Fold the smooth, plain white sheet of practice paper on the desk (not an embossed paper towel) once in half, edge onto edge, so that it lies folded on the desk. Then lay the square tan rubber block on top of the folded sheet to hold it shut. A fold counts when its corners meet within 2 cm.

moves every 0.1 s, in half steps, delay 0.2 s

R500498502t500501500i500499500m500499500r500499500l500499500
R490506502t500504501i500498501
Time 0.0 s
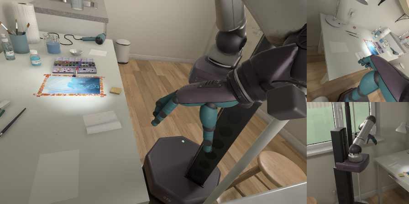C534 R524560313500600500413500549096t515488623i521606624m504606625r487607622l472604602e538474383

R470516503t500513503i500492502m500494500r500496500l500498501
R444530503500498500500t500502501i500498501m500497500r500497500l501497502
R422540502t500499500i500499500m500499500r500499500l500501500
R410548502t500501500i500499500m500499500r500497500l500498501
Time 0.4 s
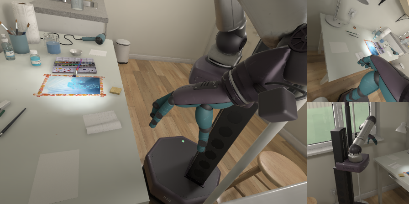C534 R520562313500600500413500549090t515496625i521600626m504602625r488603622l472602603e536476383

R406552502500496500500t500513502i500493501m500497500r500495500l500496502
R404550504t500503500i500497500m500495500l500498501
R404550504498496502500t500504500i500497500m500498500r500495500l500496502
R404550504t500514501i500492501m500495501
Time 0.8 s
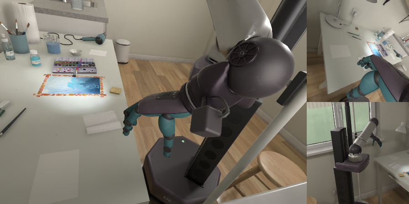C534 R504571313501600501412500547081t515501626i521596626m504599625r488599622l472599605e530482383

R406552502498498502500t500501500i500499500m500498500r500496500l500496502
R404550502500498500500t500510500i500495500m500495500r500497500l500497501
R406552502500496500500t500493498i500501499m500496500r500496500
R404550502i500500499m500495500r500496500l500498501
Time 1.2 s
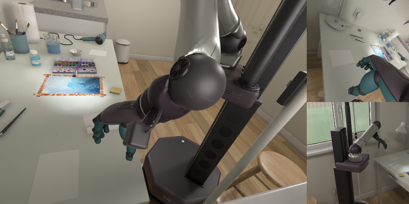C534 R487580313500600500411500546072t515507626i521592626m504595626r488594622l472595607e524490382

R406552504t500495499i500499499m500495500r500496500l500497502
R406550504498498502500t500501499i500497499m500495499r500496500l500495502
R406550504498496502500i500496500m500495500r500496500l500495501
R416544502t500503500i500496500
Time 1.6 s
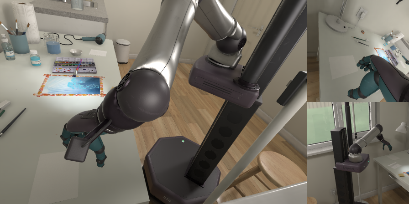C534 R471589314501600501411500545070t515504625i521590625m504589625r488589622l472591609e520501381

R432536502t500506500i500495500m500498500
R456524501t501518499i500490500m500495499
Rt500506500i500497500m500498500
Rt500496500i500503500m500501500
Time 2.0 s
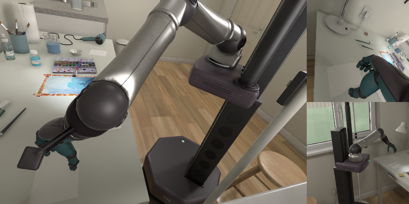C534 R458597314500600500410500543056t515512624i521583625m504584625r488586622l472588609e517511380

hold
hold
hold
hold
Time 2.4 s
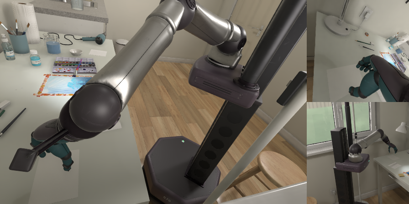C534 R457597314500600500410500543062t515509624i521585625m504585625r488586622l472588609e517511380

hold
R504496502
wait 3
R496522510
R488548518
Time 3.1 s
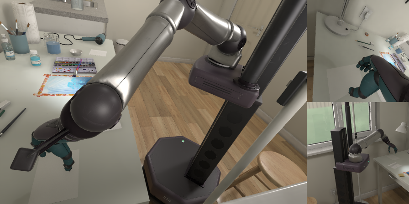C534 R457597314500600500410500543062t515509624i521585625m504585625r488586622l472588609e517511380

R483576528
R481582528
R487566522
R494544512
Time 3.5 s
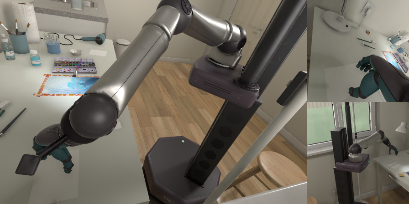C534 R454607318500600500410500543062t515509624i521585625m504585625r488586622l472588609e515517381

R500524506
R504518504500498500500
R510510506500490500500
R520508507500482500500
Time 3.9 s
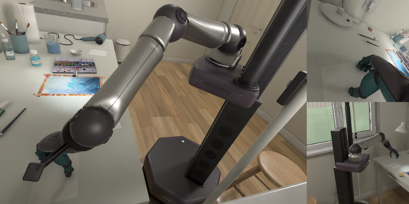C534 R453613319500600500410500543062t515508624i521585625m504585625r488586622l472588609e515521381

R528508511500476500500m500501501
R534508513502472500500
R538508515502466500500t498499500e495458524
R542508517500462498500t498498500
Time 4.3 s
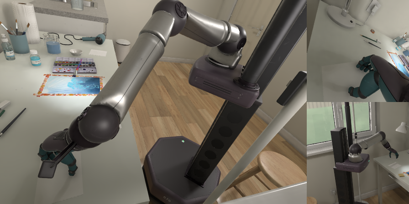C534 R456613320499600500405500532061t516509624i521585625m504586625r488586622l472588609e513516384

R548508519500458498500
R553508523500454498500t498497500
R557508523500448500500m499499501
R561508524500444498500
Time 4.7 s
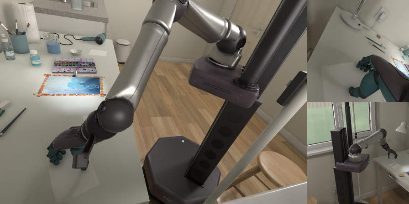C534 R463613323499600500400499509061t515510624i521585625m504586625r488586622l472588609e512507390

R565508526500440498500t499497500
R567508528502438498500t499496500
R569508528500438498500
R569510528500438498500t500496500
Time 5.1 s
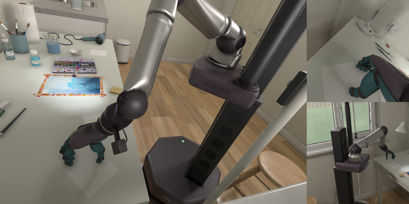C534 R472613327499600500403499475061t514509624i521585625m503586625r488586622l472588609e512498397

R569510528500438498500m501499500
R567510528500440498500
R563508526500442498500
R559508525500446498500t501496501m501500501
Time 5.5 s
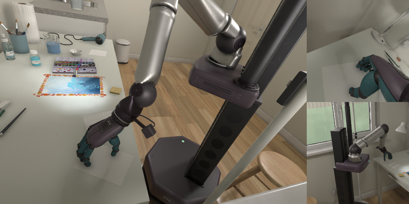C534 R482613331499600500418499442062t514508624i521585625m504585625r488586622l472588609e511493405

R555508523500452498500
R549508521500458498500
R544510517500462498500t502497500m500501501
R538510515500466500500t501502500i500496500m500498500r500493500l500493500
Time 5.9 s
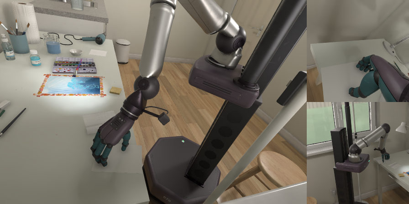C534 R491613334500600500438500421062t514508625i521585625m504584625r488586622l472588609e510491412

R536510515500468498500t502512499i500492500m500496499
R532510513500472498500t502521497i500488499m500493499
R524510511t502517498m500492499r500496500l500497500
Rt502511499m500493500r500494500l500495500
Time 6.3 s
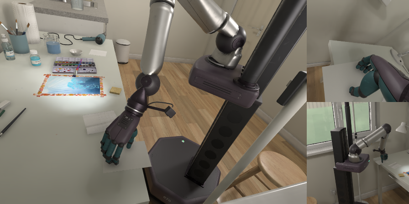C534 R496613336500600500454500411053t514514624i521582625m504582625r488580622l472581609e510491416

R510508504500496500500t501504500i500490500m500495500r500492500l500493500
Rt502501500i500491500l500494500
Rm500495500r500495500l501495500
R506506502t502499500m500497500r500496500l501496500
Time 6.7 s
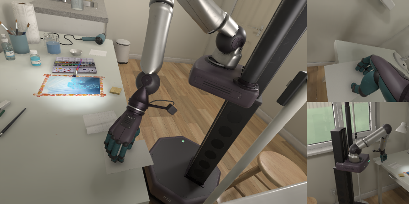C534 R497613337499600500458500409039t513521624i521574625m504575625r488572622l472574609e509492417

R506494502
R506480502t501499501
R506474502500504500500t500496501i500502501m500503501r500504500l499504501
R508474504498510500500t500495501i500505501m500505501r500509500l500508501e508482506
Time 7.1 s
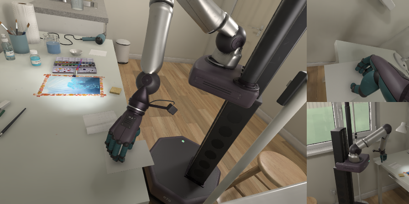C534 R498613337500600500458500409038t515520624i521572625m504572625r488568622l473570609e510491417

R516486506496520500500t500486500i500516500m500516500r500520500l500519500e496502516
R520494507496530502500t500497500i500505500m500505500r500508500l500510500e487518522
R526498507494538502500t500489500i500512500m500512500r500513500l500512497e482528518
R528500507494542504500t500496500i500504500m500504500r500505500l500503499e482530510
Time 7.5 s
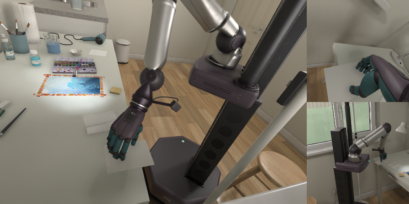C534 R500610338500600498450498414059t515510625i521584626m504584625r488584622l472587610e510489419

R528500509494542504500t500491500i500509500m500509500r500509500l500507498e484530504
R530502509494540504500t500494500m500506500r500506500l500507497e488530492
R530502509494540504500t500494500i500505500m500505500r500505500l500507497e490530484
R530502507494542504500t500496500i500504500m500504500r500504499l499506498
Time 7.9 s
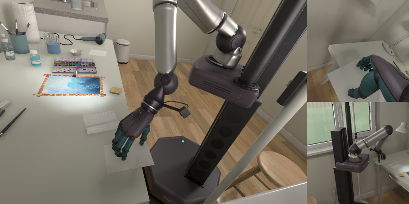C534 R504610339497600495430494429076t515502625i521592626m504592626r488593622l473591608e507495421

R528500507494542504500
R528500507494542502500t500497500i500503500m500504500r500503500l499505498
R528502507494540502500
R528504507492538506500m500501500
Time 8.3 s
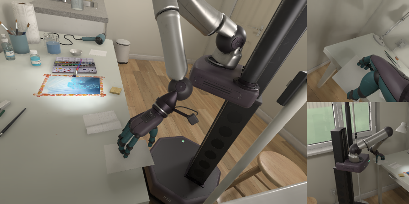C534 R508610340493599492415490449084t515497625i521597626m504597626r488597621l472597606e506499417

R522514505490528516500
R512524504487514528500
R506534502485504538500e495576442
R502534500485500542500t500502500i500498500m500499500r500499500l500499501
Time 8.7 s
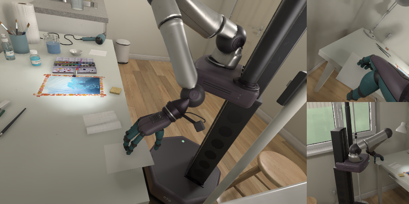C534 R512612341484598489408481466087t515496625i521598626m504598626r488598622l472598605e505506409

R496532498485500542500t501503501i500499500
R488528494485500542500t500502500i500498500m500498500r500498500l500498501
R482526494485500540500t500502500i500501500m500499500
R482524492487500536500t500501499i500498499m500496500r500496500
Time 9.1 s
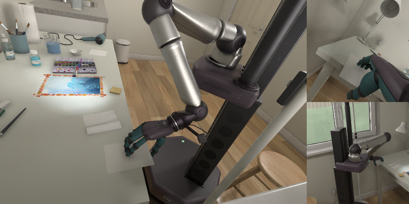C534 R510617340461590480416456469083t515498625i521596626m504597626r488597622l472597606e506519399

R484518494491500526500t500502499l500498501
R488512496494500516500t500503500i500497500m500495500r500496500l500496502
R490506498496500508500t500504500i500496500r500497500
R492504498498500504500t500504501m500499500r500495500l501495502
